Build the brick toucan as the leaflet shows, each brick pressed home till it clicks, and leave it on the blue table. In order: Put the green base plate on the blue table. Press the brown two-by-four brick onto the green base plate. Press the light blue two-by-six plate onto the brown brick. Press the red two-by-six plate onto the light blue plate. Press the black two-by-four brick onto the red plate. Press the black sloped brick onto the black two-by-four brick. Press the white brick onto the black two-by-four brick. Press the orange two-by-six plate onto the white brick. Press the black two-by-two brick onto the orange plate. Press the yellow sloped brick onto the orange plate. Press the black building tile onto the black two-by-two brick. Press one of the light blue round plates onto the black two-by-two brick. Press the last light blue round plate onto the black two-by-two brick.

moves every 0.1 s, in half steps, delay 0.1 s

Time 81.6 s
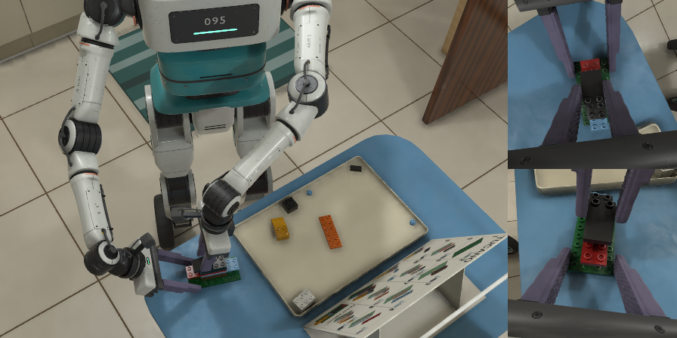C555 R474865423571568517524500403063e406805482 L479848424483598495475500597031e537766484

hold
hold
L502514501
L500504500501500498514
L500500500
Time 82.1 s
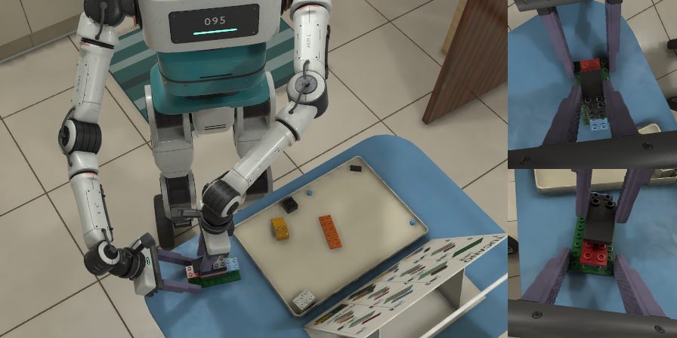C555 R474865423571568517524500403063e406805482 L479848424484599496475500597031e536766484

hold
hold
hold
hold
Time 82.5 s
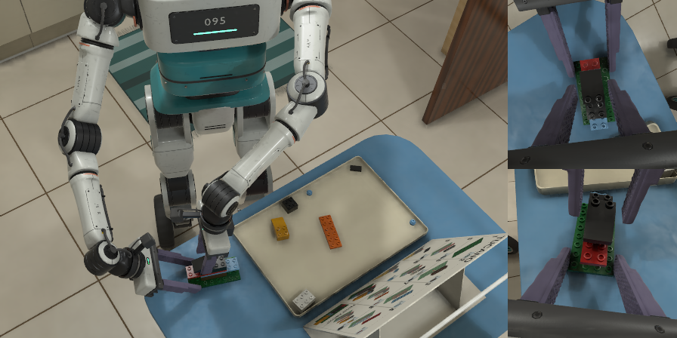C555 R474865423571568517524500403063e406805482 L479848424484599496475500597045e536766484

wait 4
L503500499
L511490501
L525480504
L550476498500498504500
L569478492497494510500
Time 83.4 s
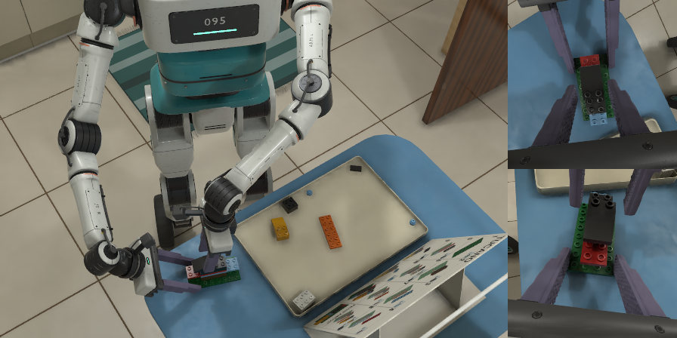C555 R474865423571568517524500403063e406805482 L483845425484599495475500597045e544763484

L577490485495488518500
L577500481494482524500
L574508477494480526500
L572512478491480527500
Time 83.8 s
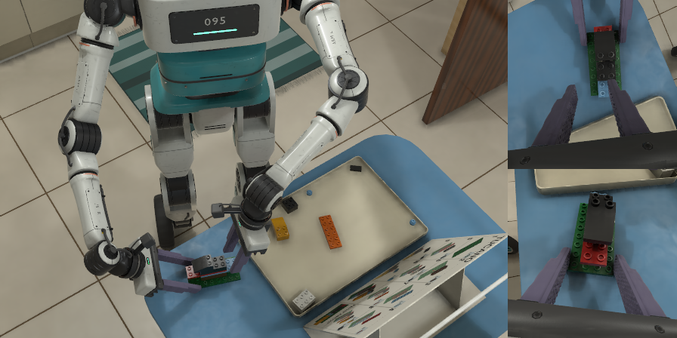C555 R474865423571568517524500403063e406805482 L498842422473596490467500594045e561763487

L571514475489480526500
L571516475487478525500
L571516475486478524500
L571516475486480524500
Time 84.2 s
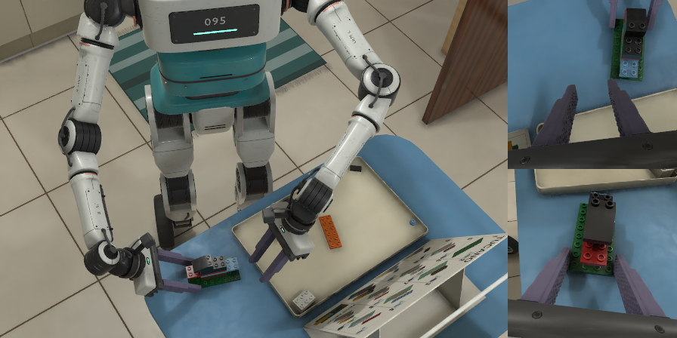C555 R474865423571568517524500403063e406805482 L513845416457587477452500588045e579770495

L571516475486480524500
L571516475484480523500
L571516475483480520500
L565516477484482519500
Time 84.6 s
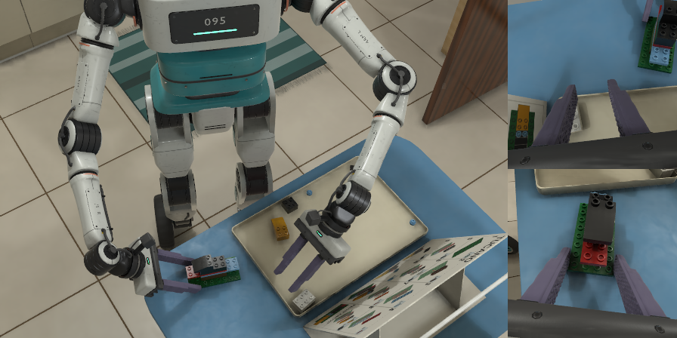C555 R474865423571568517524500403063e406805482 L529848411447575460439500580045e590778506

L552514482489488512500
L538510488496494504500
L519504494
hold
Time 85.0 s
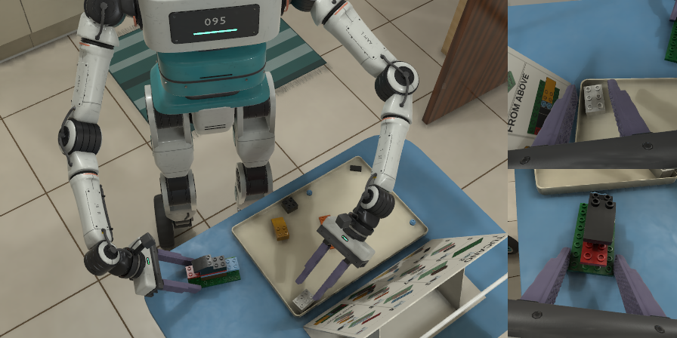C555 R474865423571568517524500403063e406805482 L541851407445566449432500574045e593785512

L501502498500500500500
hold
hold
hold
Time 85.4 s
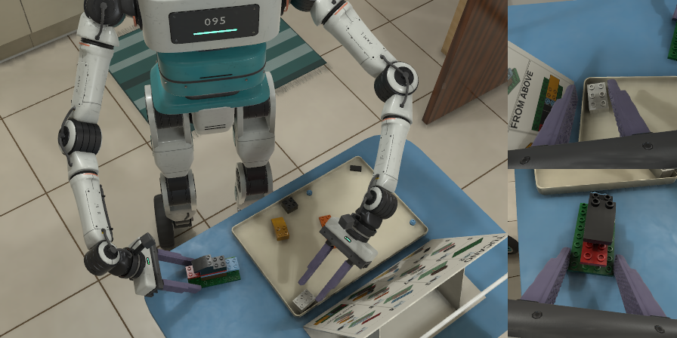C555 R474865423571568517524500403063e406805482 L542851407445566449432500573045e593785512

hold
L489508495
L480518490
L473530486
L474534485
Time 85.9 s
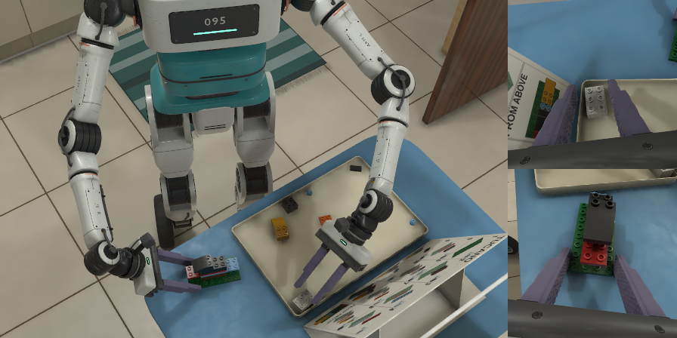C555 R474865423571568517524500403063e406805482 L539854406445566449432500573045e591786511

L485530490
L497524496497498501460
L501514498497498501460
L498504499500500500460
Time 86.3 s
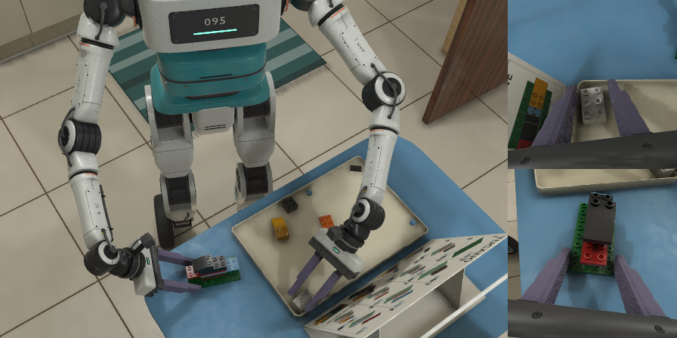C555 R474865423571568517524500403063e406805482 L536860404445565448432500573044e586790508

hold
L498500499500500500460
L500502500500500500490
L501502498500500500490
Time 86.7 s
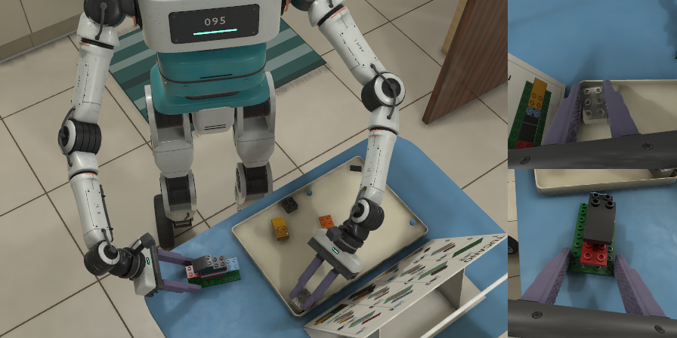C555 R474865423571568517524500403063e406805482 L536860404445565448432501573030e585790508

L501502498500500500490
hold
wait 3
L500486500
L495468502503502499500
